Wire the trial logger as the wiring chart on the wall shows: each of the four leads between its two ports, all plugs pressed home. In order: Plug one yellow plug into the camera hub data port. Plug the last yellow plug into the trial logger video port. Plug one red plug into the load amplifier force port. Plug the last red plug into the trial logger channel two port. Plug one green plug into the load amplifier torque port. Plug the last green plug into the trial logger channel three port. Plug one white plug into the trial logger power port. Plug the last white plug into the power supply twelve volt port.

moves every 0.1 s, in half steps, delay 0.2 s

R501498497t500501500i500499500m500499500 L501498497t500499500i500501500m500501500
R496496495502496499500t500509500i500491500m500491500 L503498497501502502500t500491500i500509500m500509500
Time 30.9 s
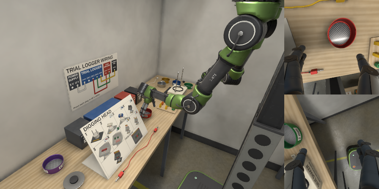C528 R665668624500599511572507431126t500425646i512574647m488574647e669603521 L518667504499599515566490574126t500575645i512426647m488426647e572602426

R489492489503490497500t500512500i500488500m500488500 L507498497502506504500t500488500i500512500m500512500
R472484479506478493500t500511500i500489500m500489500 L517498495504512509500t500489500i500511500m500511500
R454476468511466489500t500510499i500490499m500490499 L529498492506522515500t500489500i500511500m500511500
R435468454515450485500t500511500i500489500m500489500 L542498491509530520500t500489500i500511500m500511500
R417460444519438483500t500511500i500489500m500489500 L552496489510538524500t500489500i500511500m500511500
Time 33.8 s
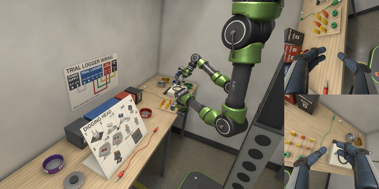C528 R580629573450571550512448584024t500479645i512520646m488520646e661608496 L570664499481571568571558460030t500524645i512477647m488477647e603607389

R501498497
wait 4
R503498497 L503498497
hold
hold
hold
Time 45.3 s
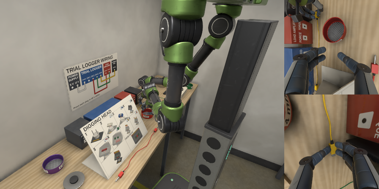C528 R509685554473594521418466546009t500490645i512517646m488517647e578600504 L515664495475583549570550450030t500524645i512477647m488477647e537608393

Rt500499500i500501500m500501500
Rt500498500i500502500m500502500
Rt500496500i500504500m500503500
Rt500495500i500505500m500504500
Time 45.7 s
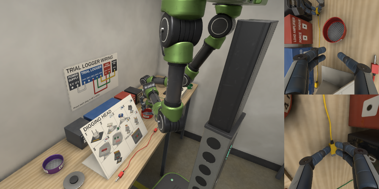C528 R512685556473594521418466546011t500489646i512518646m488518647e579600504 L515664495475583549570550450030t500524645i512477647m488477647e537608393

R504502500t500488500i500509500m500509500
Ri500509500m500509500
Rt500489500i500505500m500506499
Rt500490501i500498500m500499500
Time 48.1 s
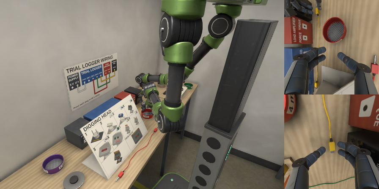C528 R511683557488598518415480549030t500476645i512523646m488523647e570595509 L515664495475583549570550450030t500524645i512477647m488477647e537608393

hold
hold
R502502499
hold
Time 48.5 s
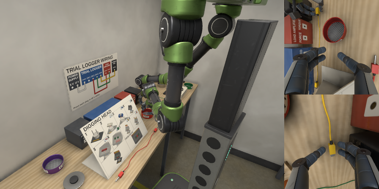C528 R511685557488598518415480549030t500476645i512523646m488523647e568594510 L515664496475583549570550450030t500524645i512477647m488477647e537608393

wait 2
R500504500
R500506500
Rt500499501
hold
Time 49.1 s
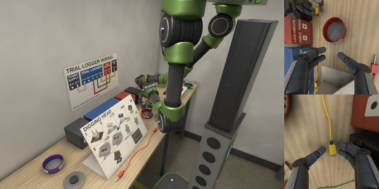C528 R511686557488598518415480549030t500476645i512523646m488523647e568594510 L515664495475583549570550450030t500524645i512477647m488477647e537608393

hold
hold
Rt500499501
Rt500503500i500496500m500496500
Rt500504500m500495500
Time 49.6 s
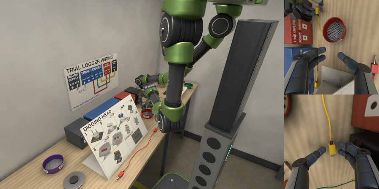C528 R511686557488598518415481549030t500476645i512523646m488523647e567593511 L515664495475583549570550450030t500524645i512477647m488477647e537608393

Rt500505500i500496500m500495500
Rt500504500i500496500m500495500
Rt500504500i500496500m500495500
Rt500503501i500496500m500495500
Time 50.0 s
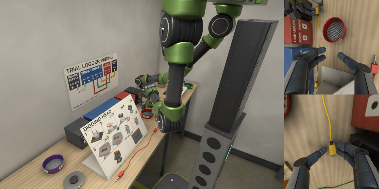C528 R511686557488598518415481549020t500481645i512519646m488518647e567593511 L515664495475583549570550450030t500524645i512477647m488477647e537608393

Rt500503501i500496500m500495500
Rt500503501i500496500m500495500
Rt500499500i500495500m500499500
Rt500506498i500496499m500495498
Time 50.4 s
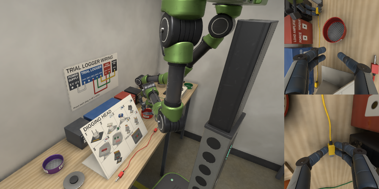C528 R511686557488598518415480549014t500484646i512515647m488514647e567593510 L515664495475583549570550450030t500524645i512477647m488477647e537608393

Rt500517492i500487495m500486494
Rt500527485i500480490m500478489
Rt500528483i500478488m500476488
Rt500528484i500477488
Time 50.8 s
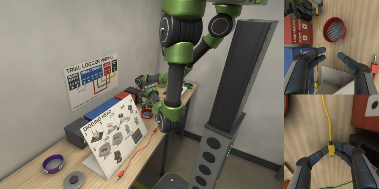C528 R510686557488598518415480549010t500486644i512513646m488513646e567593510 L515664496475583549570550450030t500524645i512477647m488477647e537608393

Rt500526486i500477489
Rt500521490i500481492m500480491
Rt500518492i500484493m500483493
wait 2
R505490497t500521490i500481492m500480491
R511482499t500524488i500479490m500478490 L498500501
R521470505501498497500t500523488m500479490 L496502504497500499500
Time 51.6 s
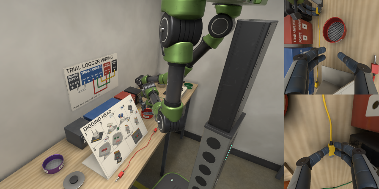C528 R510686557488597519415480548010t500486644i512514646m488513646e568594510 L515664495475583549570550450030t500524645i512477647m488477647e537608393

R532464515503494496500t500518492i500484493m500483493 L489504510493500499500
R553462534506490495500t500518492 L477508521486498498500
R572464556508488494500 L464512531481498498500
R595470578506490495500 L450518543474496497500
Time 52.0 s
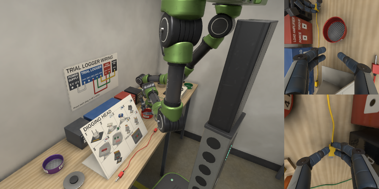C528 R514682558489598519414481547008t500487644i512512645m488513646e572596508 L514664496476584548570549449030t500524645i512477647m488477647e536608396

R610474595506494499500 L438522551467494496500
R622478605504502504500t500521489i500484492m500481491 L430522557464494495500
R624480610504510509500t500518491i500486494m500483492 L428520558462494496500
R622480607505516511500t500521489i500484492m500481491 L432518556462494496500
